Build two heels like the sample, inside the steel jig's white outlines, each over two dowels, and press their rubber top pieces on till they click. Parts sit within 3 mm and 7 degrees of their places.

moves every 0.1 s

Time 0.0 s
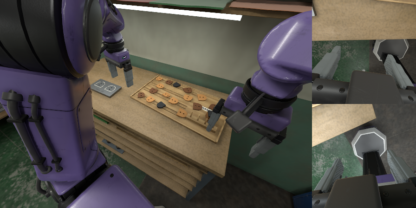C545 R545574291500600500575500434094e557507209 L463579364500600500575500434094e473507283 E541545

hold
R502500496
R505500490e510499491
R511500479e521500481
R517501468e533502471
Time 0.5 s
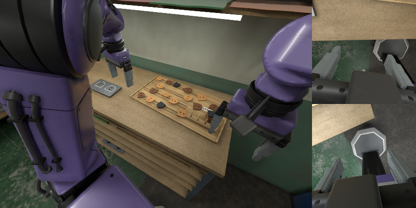C545 R547574289500600500575500434094e560507206 L463580364500600500575500434094e474507283 E541545

R523501460e540505463
R525501456e543508460
R522500460e540511464
R517500468e536512472
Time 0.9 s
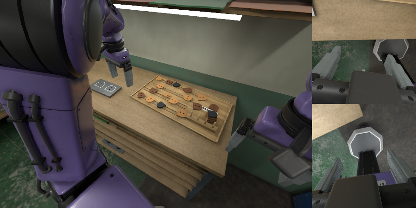C545 R554574276500600501575501434094e573509195 L462579364500600500575500434094e473507283 E541545

R512500479e526511483
hold
hold
hold
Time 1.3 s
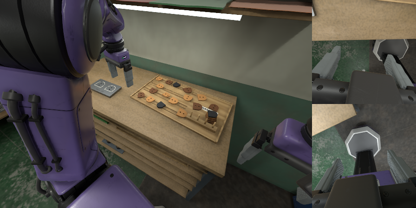C545 R557574271500600500575500434094e579511190 L462579364500600500575500434094e473507283 E541545

hold
R500499500 L500499500
R500494500e500494500 L500494500e500494500
R500485500e500485500 L500485500e500485500
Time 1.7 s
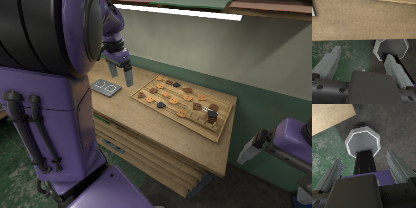C545 R557574271500600500575500434094e579511190 L462579364500600500575500434094e473507283 E541545

R500476500e500477500 L500476500e500477499
R500470499e499473499 L500470499e500473499
R500470499e499472499 L500469499e500472499
R500474499e500472500 L500474500e500472500
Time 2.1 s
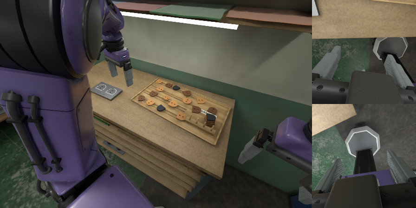C545 R557573271500600500575500434094e579511190 L463578364500600500575500434094e473507283 E541545

R500483500e501480501 L500483500e500479501
hold
hold
hold
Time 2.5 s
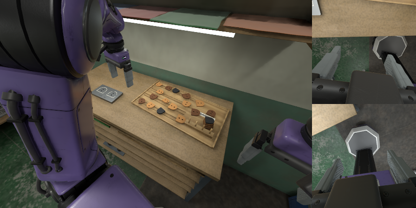C545 R557574271500600500575500434094e579512190 L462580364500600500575500434094e473507283 E541545

hold
hold
L500500500
L502504499498500501500
L505511496495500502500
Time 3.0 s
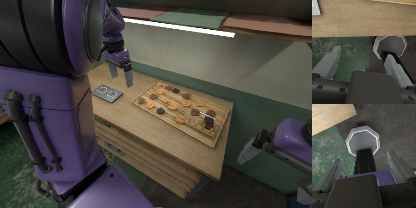C545 R557574271500600500575500434094e579512190 L463580364500600499575500434094e473507283 E541545

L509521491491501503500e501502512
L514531486487502505500e499503517
L517541480482502507500e498504524
L520549473478503510500e500507531
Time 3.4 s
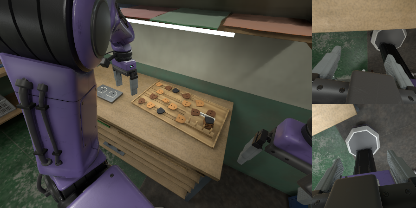C545 R557574271500600500575500434094e579512190 L467590359494599484574494433094e474508288 E541545

L521555464474504512500e501510536
L522558456472506515500e501513541
L521558449471507517500e501517545
L520555444471510519500e499521548
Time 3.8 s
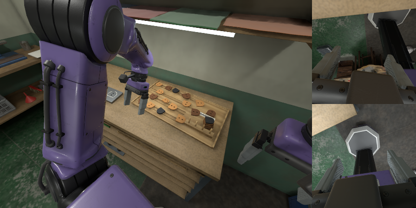C545 R557574271500600500575500434094e579512190 L474609345476587456572486432094e474512300 E541545

L518551439472512520500e498526551
L516545437474515520500e496530552
L515538438478517519500e494534552
L514531441482520516500e491538550
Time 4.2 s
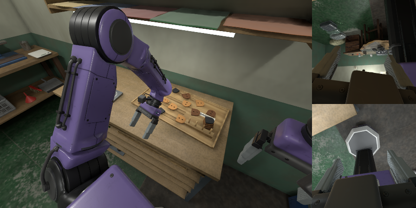C545 R557574271500600500575500434094e579512190 L479623325449563441564481425094e474521316 E541545

L514525446487521513500e487542548
L514519453492521509500e484546546
L516515460497520504500e481548543
L519511469502518499500e478548538
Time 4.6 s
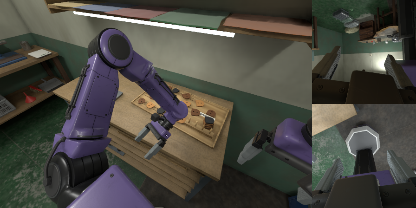C545 R557574271500600500575500434094e579512190 L484630310430551450546479414094e470535332 E541545

L523509478508514494500e474549534
L526506487513509489500e470549529
L529504495518502485500e466547524
L532502504522494481500e463545518
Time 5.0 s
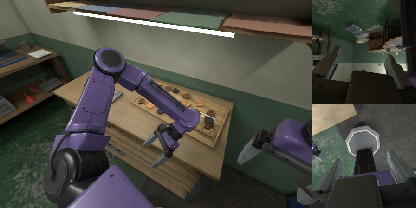C545 R557574271500600500575500434094e579512190 L492632306432565466535488407094e461551342 E541545

L534500512525486479500e461542513
L535498520527479477500e460538508
L535494527527473477500e458534505
L533491533526468477500e459530501
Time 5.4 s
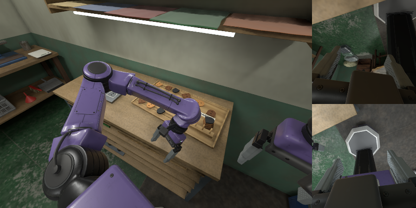C545 R557574271500600500575500434094e579512190 L504631312458588477554504416094e449563345 E541545

L529488537524466478500e461525498
L523486539522466479500e464520495
L518484538520468481500e467517494
L513483535517471484500e472514494
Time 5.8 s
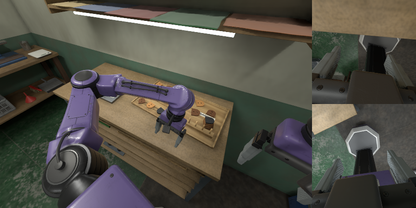C545 R557574271500600500575500434094e579512190 L511627325486598489582506443094e437570344 E541545

L509485531513475486500e477509493
L506487525510480489500e482505494
L503491518507486492500e487503495
L502493511e494504498
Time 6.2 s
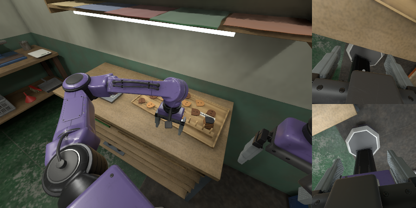C545 R557573271500600500575500434094e579511190 L513622333499600499593501463094e430572342 E541545

L501497505502496498500e497502499
L500499502
R500501500
hold
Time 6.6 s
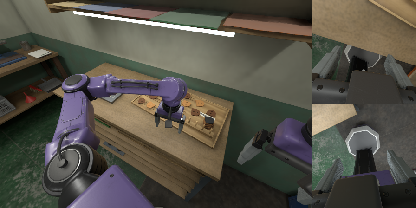C545 R557574271500600500575500434094e579511190 L513622334500600500594500465094e429573342 E541545

hold
B500500502
B500500510
B501500523
B502500537
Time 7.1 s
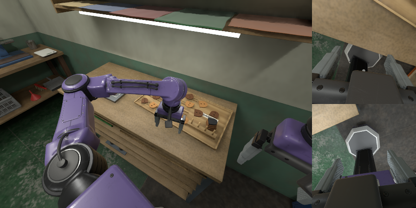C545 R557574271500600500575500434094e578512189 L513622334500600500594500465094e431573343 E541545

B502500549
L499500501 B502500559
R499500501 L498500500 B503500568
B503500575
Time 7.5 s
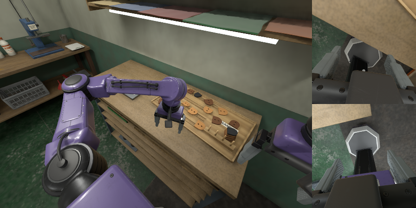C545 R557574271500600500575500434094e578511188 L513622334500600500594500465094e432573343 E541545

L499500500 B503500580
B503500582
R499499500 B504500582
B504500580
